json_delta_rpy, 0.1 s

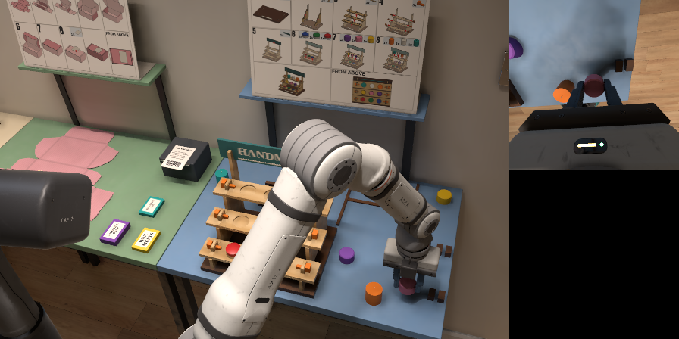R 315 -414 57, 0 0 -100, -40 -92 0, 37. Base. Camera -417 -141 1090, 75 4 -66, -4 -99 -11

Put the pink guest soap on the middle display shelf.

{"arm": {"position": {"x": 3.7, "y": 6.8, "z": 7.7}, "grip": 0.01}}
